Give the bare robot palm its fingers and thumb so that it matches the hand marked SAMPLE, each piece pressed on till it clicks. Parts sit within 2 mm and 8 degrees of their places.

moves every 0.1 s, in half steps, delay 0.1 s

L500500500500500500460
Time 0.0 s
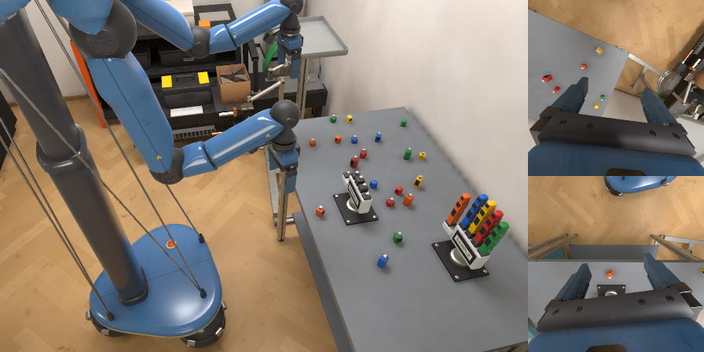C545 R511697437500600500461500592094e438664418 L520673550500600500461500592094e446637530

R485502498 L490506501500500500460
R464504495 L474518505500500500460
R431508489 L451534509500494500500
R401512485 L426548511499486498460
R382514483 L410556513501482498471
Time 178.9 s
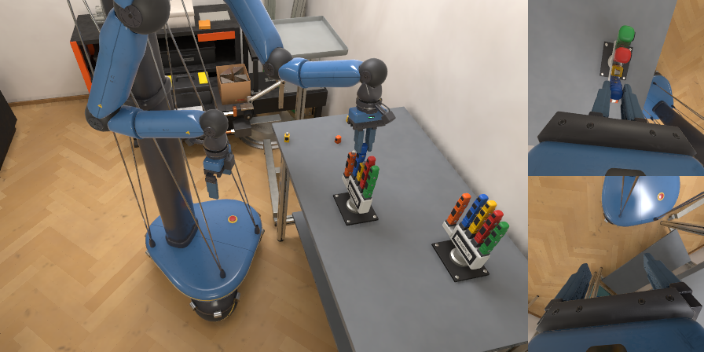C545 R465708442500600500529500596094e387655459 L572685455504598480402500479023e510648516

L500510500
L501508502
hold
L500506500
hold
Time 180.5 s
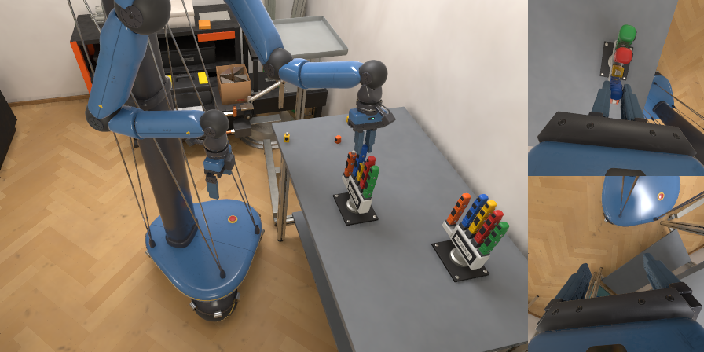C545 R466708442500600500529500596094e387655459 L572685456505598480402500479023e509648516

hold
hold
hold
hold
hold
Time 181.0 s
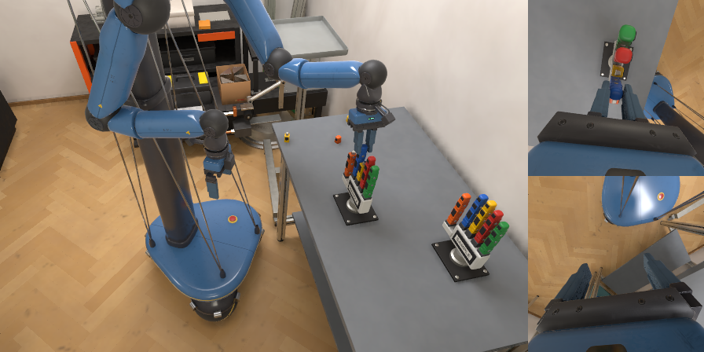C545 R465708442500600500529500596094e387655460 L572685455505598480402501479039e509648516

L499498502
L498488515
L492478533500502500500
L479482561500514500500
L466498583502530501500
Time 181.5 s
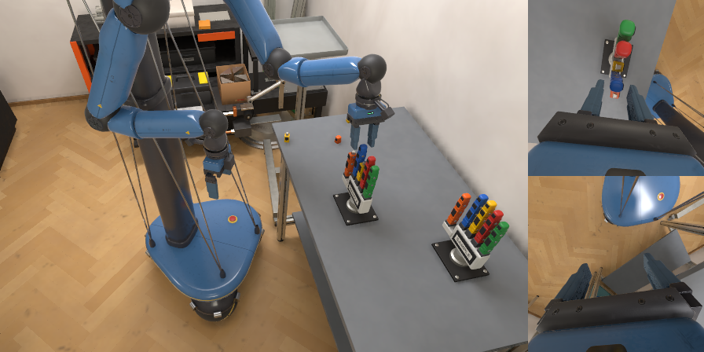C545 R465708442500600500529500596094e387655460 L571681461504598480402501481043e507651521

L455526590506544500500
L450550585508556500500
L447564580508566500500
L446566578508572500500
L442566577508576498500
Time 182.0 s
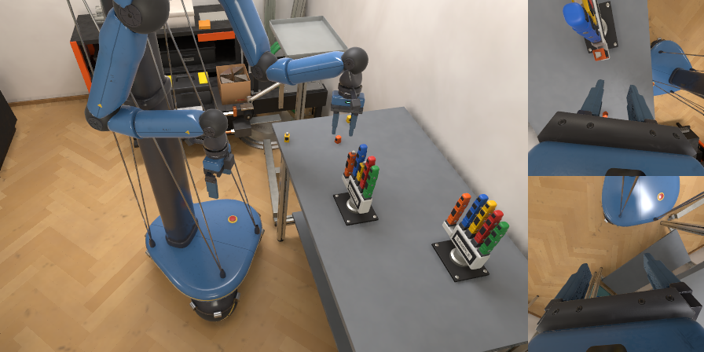C545 R465708442500600500529500596094e387655460 L558692484496599485405501531043e495661534

L442564577507578496500
L440562578509578494500
L440560578506578492500
L439556576504578493500
L437552576504574493500
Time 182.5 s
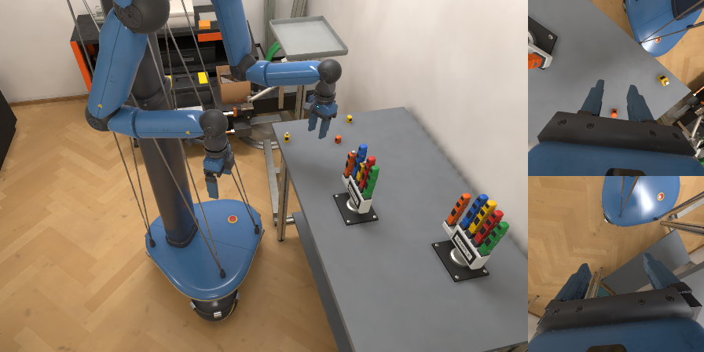C545 R465708442500600500529500596094e387655460 L541710506494600496452501588043e474667548

L438550578504568493500
L439544576502560493500
L446536568501548496500
L455528557501534496500
L469518539501522498500
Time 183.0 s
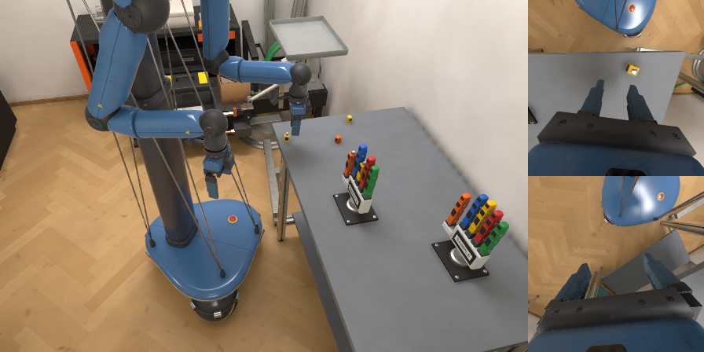C545 R465708442500600500529500596094e387655460 L525722526499600499506501600043e450666558

L481510522502512499500
L492504508
hold
hold
hold
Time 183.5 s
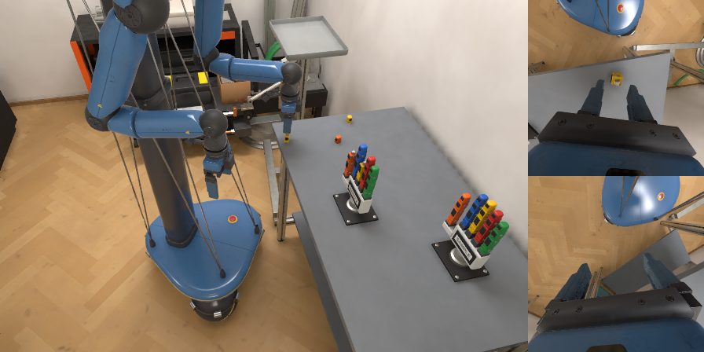C545 R465708442500600500529500596094e387655460 L522724531500600500514500599043e447666559

hold
L501520502
L501542502
L500554500
L500554500500502500490
L498540501
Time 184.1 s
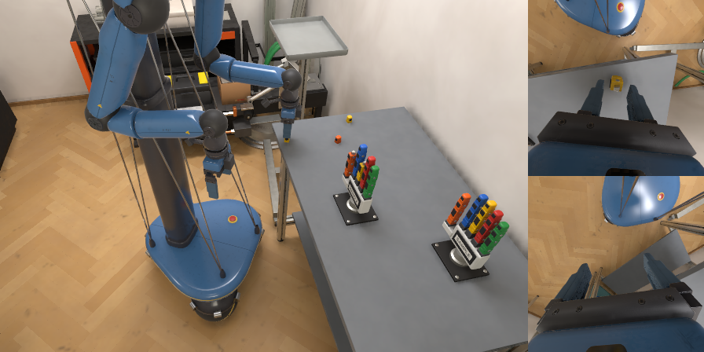C545 R465708442500600500529500596094e387655460 L522733531500600500514500599043e448666559

L498522501
L500508500
L500502500
L500500500
L500500500500500500468
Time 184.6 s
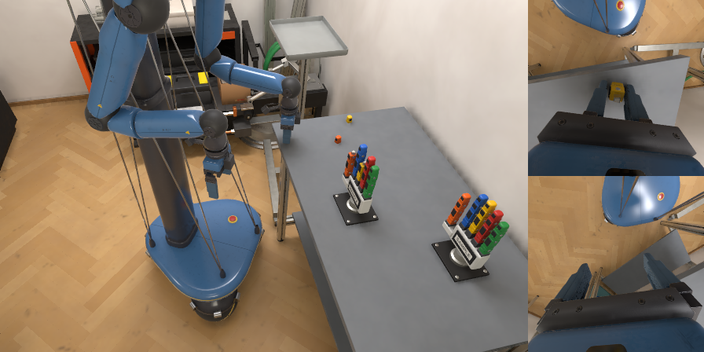C545 R465708442500600500529500596094e387655460 L522738531500600500515500599033e448666559

hold
hold
hold
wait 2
L505478488
L512454476500502500500
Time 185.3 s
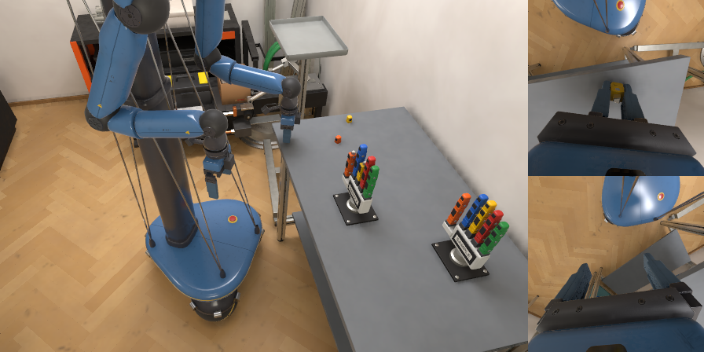C545 R465708442500600500529500596094e387655460 L522736530500600500515500599023e448666559

L527430460500512500500
L539414444498522501500
L552414437498530501500
L563422434500534500500
L573428431500538500500
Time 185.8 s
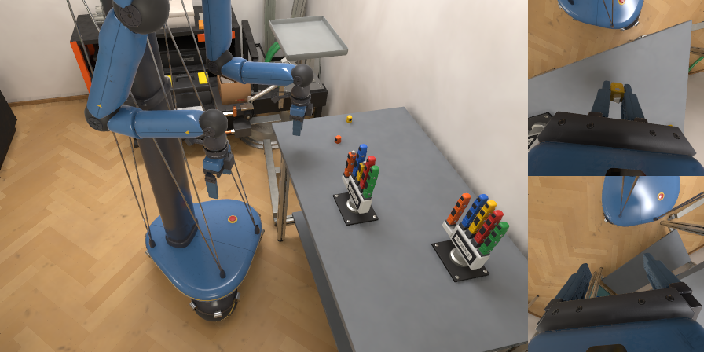C545 R465708442500600500529500596094e387655460 L534714515501600500536500593023e464668553

L579438432501540502500
L583444431501542502500
L585448430500544500500
L585450430499546498500
L583446429498546499500
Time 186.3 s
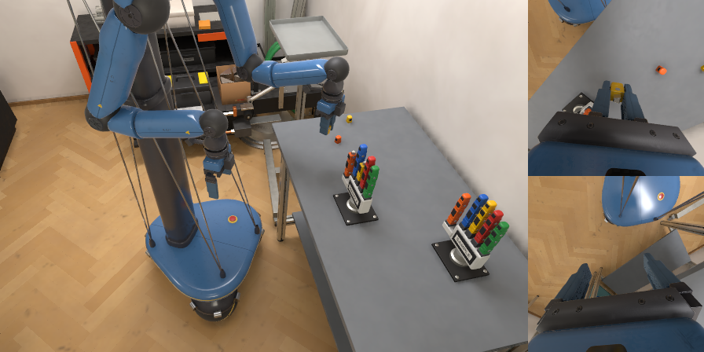C545 R465708442500600500529500596094e387655459 L557699496500600500571500571023e492662536

L578442426498544499500
L573440423499544498500
L564436421500540500500
L553432418500538500500
L536434408499534498500
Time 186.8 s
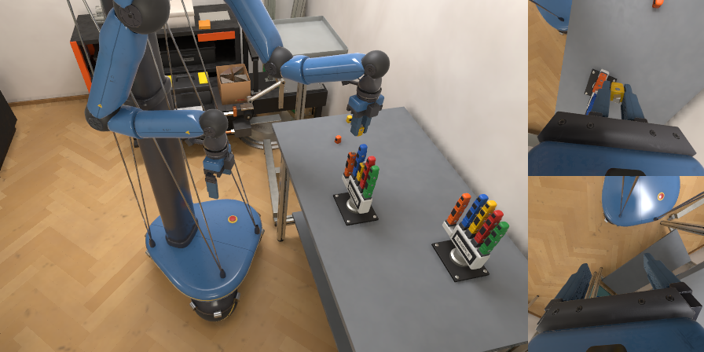C545 R465708442500600500529500596094e387655459 L576682474499600500593501537023e514646518

L517444400498528499500
L494470406498520499500
L477494421499510498500
L477506444
L484508469
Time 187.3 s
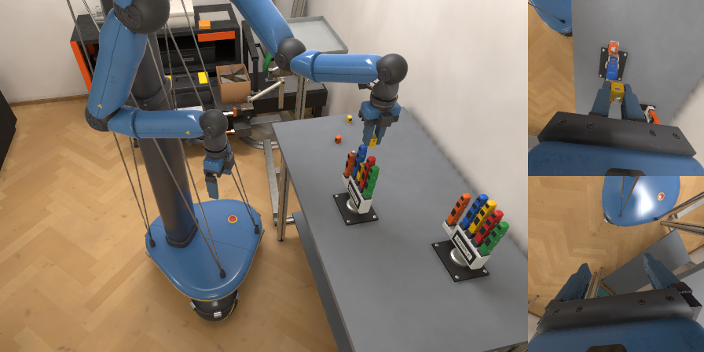C545 R465708442500600500529500596094e387655459 L575675451500600500598500521023e517634504

L491506488
hold
hold
hold
L500528500
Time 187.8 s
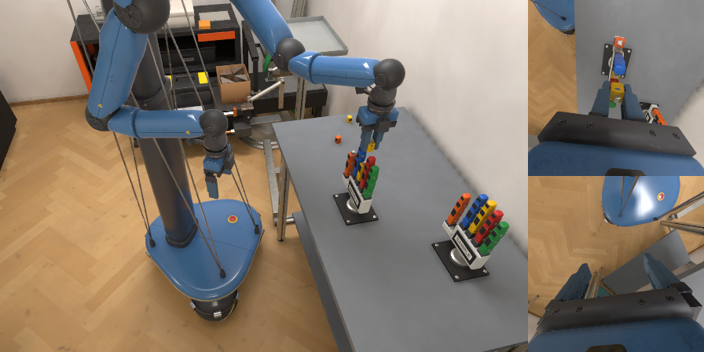C545 R465708442500600500529500596094e387655460 L574676449500600500598500521023e517634503

L500554500
L498556501
L500544500
L502530501
L502516501
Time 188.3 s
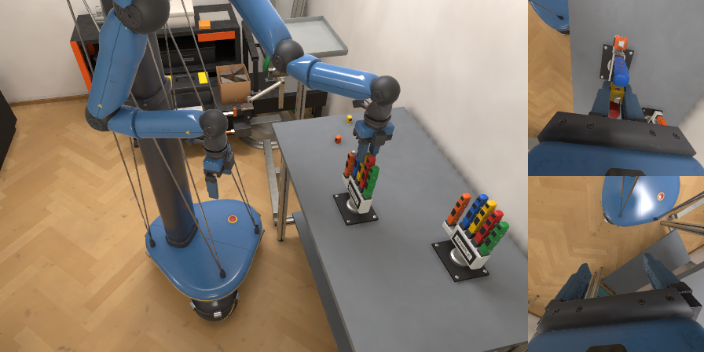C545 R465708442500600500529500596094e387655460 L574689449500600500598500521023e516635504

L499506502
L495506503
L498504499
L498504494
L499506496
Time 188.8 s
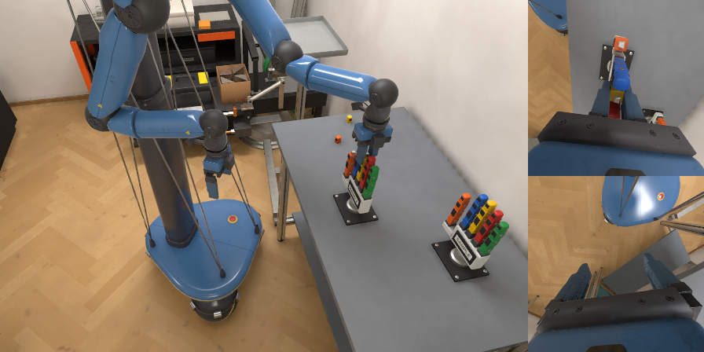C545 R465708442500600500529500596094e387655459 L573690449500600500598500522023e516636504

L500508500
hold
L500506500
hold
hold
L500514500
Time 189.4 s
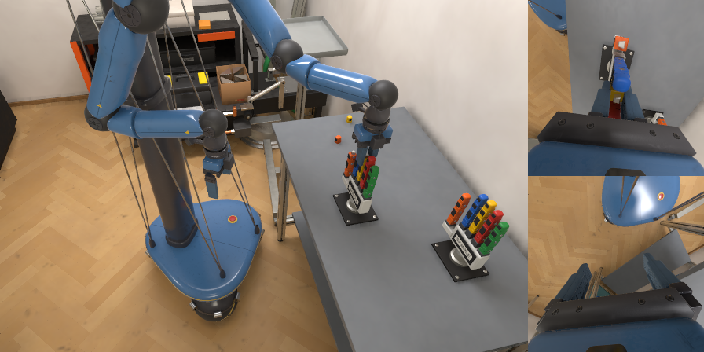C545 R465708442500600500529500596094e387655460 L573690449500600500598500521023e516635504

L498520501
L498522501
L498518501
L498506501
L498496501
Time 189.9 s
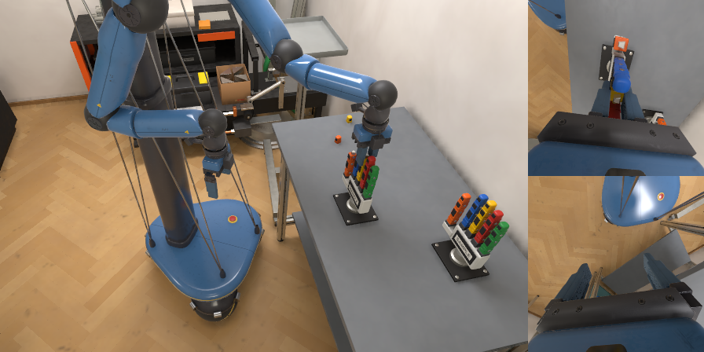C545 R465708442500600500529500596094e387655460 L573691449501600500598499521023e515636504

L498494499
hold
hold
L498494501498502501519
hold
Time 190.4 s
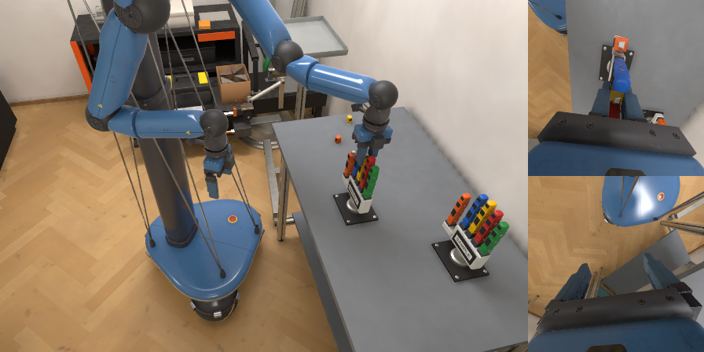C545 R465708442500600500529500596094e387655460 L573691449501600500598499521023e515636505

L498494499501500502500
hold
hold
hold
L501496502
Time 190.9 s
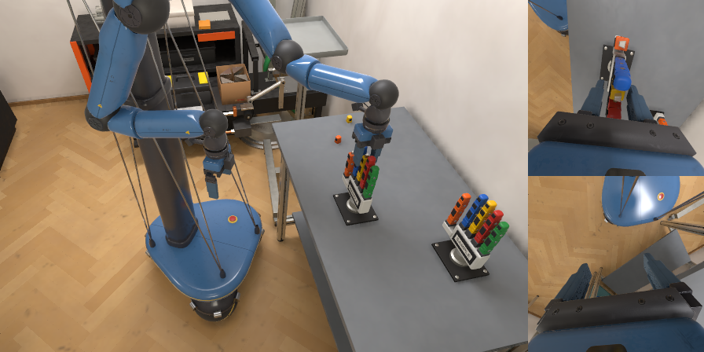C545 R465708442500600500529500596094e387655460 L573690449500600500598500521042e516635504

L503478503500496500500
L504456507500490500500
L512440530500482500500
L520436559500474500500
L527460588500468500500
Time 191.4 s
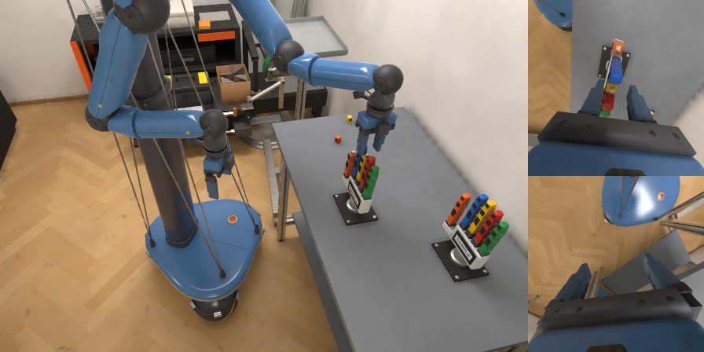C545 R465708442500600500529500596094e387655460 L576678456500600500594500534042e517637507

L532494607501464502500
L534518615501460502500
L534530613500456500500
L529538610500454500500
L527542609502452499500
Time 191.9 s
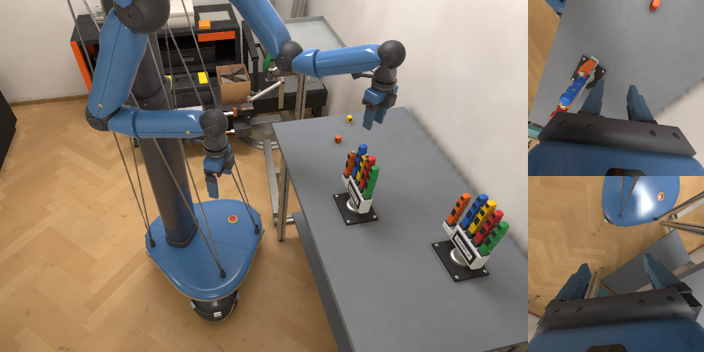C545 R465708442500600500529500596094e387655460 L585682486500600499574501568042e518646524

L522544608502452499500
L518548607500450500500
L515552606500450500500
L511554607500452500500
L505556604502452499500
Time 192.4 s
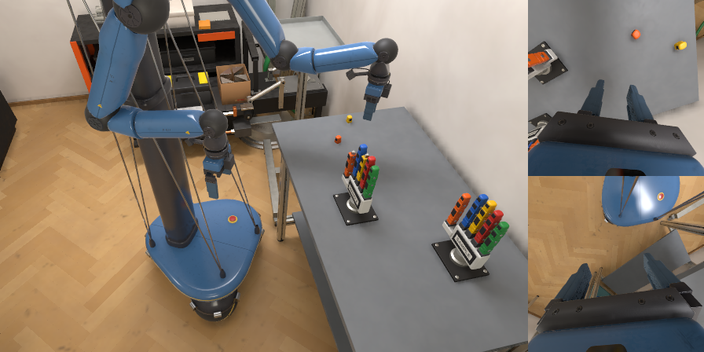C545 R465708442500600500529500596094e387655460 L590696516500600499534501594042e514652538

L500560601502452499500
L495564600500456500500
L493564599500458500500
L493564599502460499500
L494564597502466499500
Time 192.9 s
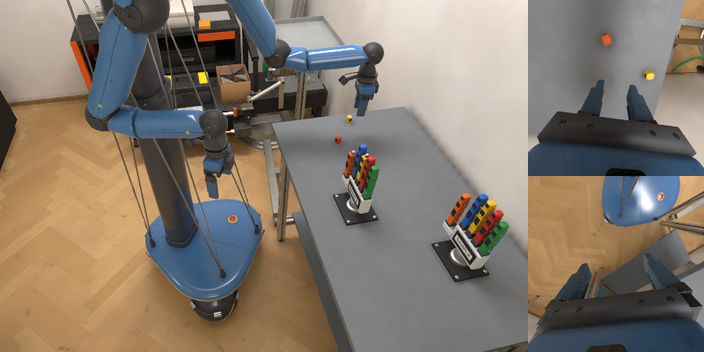C545 R465708442500600500529500596094e387655460 L589713544500600500492500600042e509656550

L496556586500472500500
L498544573500478500500
L501530551501488498500
L500516531501494498500
L499506513
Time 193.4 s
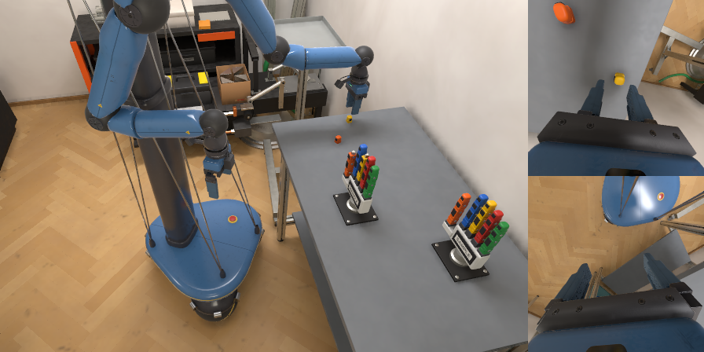C545 R465708442500600500529500596094e387655460 L588725562500600499475501597042e509657556

L501500502
hold
L500500500
hold
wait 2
L500520500
